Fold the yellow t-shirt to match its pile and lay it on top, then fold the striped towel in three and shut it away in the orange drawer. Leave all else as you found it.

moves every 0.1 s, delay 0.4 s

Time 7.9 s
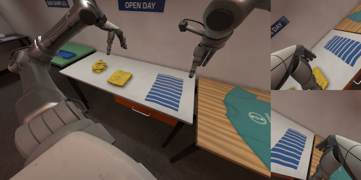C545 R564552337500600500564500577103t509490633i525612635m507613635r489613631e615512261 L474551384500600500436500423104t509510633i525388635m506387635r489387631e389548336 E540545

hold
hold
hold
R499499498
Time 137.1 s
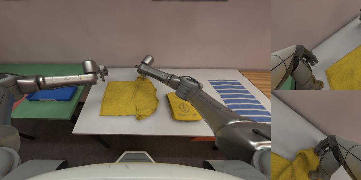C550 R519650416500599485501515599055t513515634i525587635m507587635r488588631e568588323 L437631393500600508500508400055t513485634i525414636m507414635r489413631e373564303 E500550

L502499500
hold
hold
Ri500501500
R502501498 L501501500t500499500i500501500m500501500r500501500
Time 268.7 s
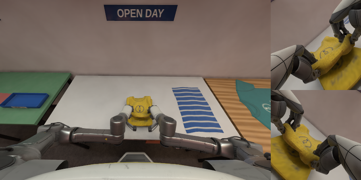C550 R528661323495598520477479595003t517541633i525560635m506562635r488556632e620619259 L491662324505598520476521405004t518455632i526435636m507435636r489443632e395622277 E500550

R499504494t503525489 L499504494501500500500t502478490
Rt503525489 Lt502478490
Rt503525489 Lt502478490
Rt503525489 L500501499t502478490
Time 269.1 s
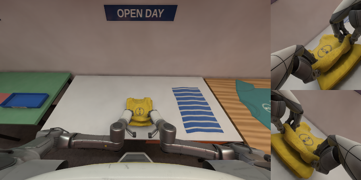C550 R528666318494597523477476594003t517541633i525560635m506562635r488556632e620621254 L491666319506597523476524406004t518455632i526435636m507435636r489443632e394624272 E500550

Rt503525489 Lt502478490
Rt503525489 Lt502478490
Rt503525489 Lt502478490
Rt503525489 Lt502478490
Rt503525489 L500500499t502478490
R501499499t503525489 L500499499t502478490
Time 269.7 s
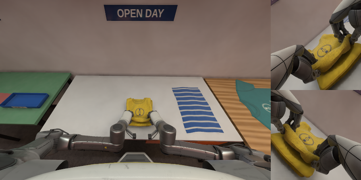C550 R528667317494597523477476594003t517541633i525560635m506562635r488556632e620622252 L491667318506597524476524406004t518455632i526435636m507435636r489443632e394625271 E500550

R501498498t503525489 L500498499t502478490
Rt503525489 Lt502478490
Rt503525489 Lt502478490
Rt503525489 Lt502478490
Rt503525489 Lt502478490
R500500499t502523491i497485494m500492497r500499500 L500500498t502480492i497517494
R501500497t501514495i498491496m501495498r500502500 L499500496t501489496i498512496m500507497r500498500
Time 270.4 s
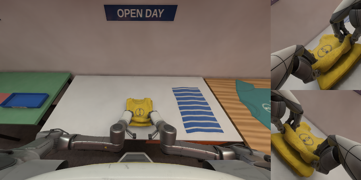C550 R528666317494597523477476594003t517541633i525560635m506562635r488556632e620621252 L491667318506597524476524406004t518455632i526435636m507435636r489443632e394625271 E500550

R501500496t500501500i499501499m501501500r500508500 L499500495t499504501i499503499m500501499r500493500
R501499495501500500500t499495501i499506500m500504500r500509499 L499499495t498509501i499500499m500499499r500491500
R501499495t499496501i499504500m500502500 L499499495t498509501r500494500
R501500495t499493501i500506500m500505500r500506500 L498500495t498510501i500496500m500495500r500494500
R500500495t499496500i500502500m500503500r500503500 L498500495t499505501i500498500m500497500r500497500
R500499495t499495500i500505500m500506500r500505500 L499499495t499504500i500495500m499494500r500495500
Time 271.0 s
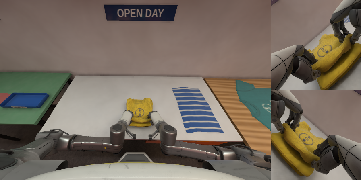C550 R529667316494597523477476594004t517541633i525560636m506562635r488557632e621621251 L491667317506597524476524406004t518456633i525435636m507436636r489442632e394625270 E500550

R501499495t500499500i500501500m500502500r500502500 L499499495t500501500m500498500r500497500
R501500495t500497500i500503500m500503500r500504500 L499500495t500503499i500494499m500496500r500495500e498498501
R501500495i500501500m500501500 L498500496t500501500i500498500m500499500r500498500
R500499496t499495500i500504500m500504500r500505500 L498499496t499504500i500497500m500496500r500495500
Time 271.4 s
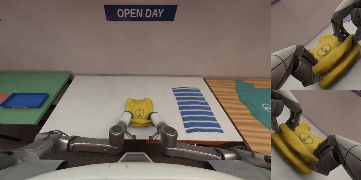C550 R529667314494597524477475594018t516534635i525568636m507568635r488567631e621621250 L490667315506597524476524406020t515469635i525432636m507432635r489432631e393626269 E500550

R500499496t500499500i500501500m500501500r500502500 L499499495m500498500r500497500
R501500495t499496500i500504500m500504500r500504500 L499499495t499506500i500496500m500495500r500494500
R501500495t500499500i500501500m500501500r500501500 L499500495t500502500i500499500m500498500r500499500
R501499495t499495500i500504500m500504500r500504500 L499500495t499504500i500496500m500496500r500496500
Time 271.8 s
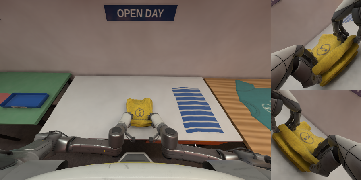C550 R529667313494597524477475594023t515531635i525571636m507571635r488571631e621621248 L490667314506597523476524406027t515470634i525427635m507428635r489428632e393625269 E500550

R500499496t499493500i500506500m500506500r500507500 L499500496t499506500i500494500m500494500r500494500
R500500497t498490500i500510500m500509500r500510500 Lt499509500i500491500m500491500r500490500
Rt499491500i500510500m500509500r500509500 Li500493500m500492500
hold
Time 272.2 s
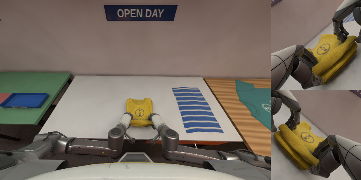C550 R530667311494597524477475594031t515527635i525575636m507575635r488575631e622621247 L489667312506597524476524406036t514475634i525423635m506423635r489422632e393626267 E500550

Lt500502500
hold
hold
hold
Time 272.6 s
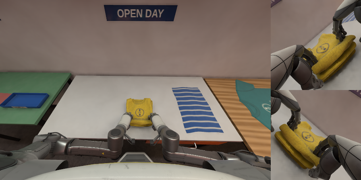C550 R530667310494597524477475594046t513519635i525582636m507582635r488583631e622621246 L489667311506597523476524406050t513482634i525416635m507416635r489415632e392626267 E500550

hold
R500495500498500500500t500499500m500501500r500501500 L500496499499500500500t500501500i500499500
R499490500497500499500e501497511 L501491499497500500500i500498500m500499500r500499500
R499485500495500499500t500498500i500502500m500502500r500502500e501496516 L501485499495500501500t500502500i500498500m500498500r500498500
R500482501494499498500 L500481500494500502500
R501477504493498498500 L498477503493502502500
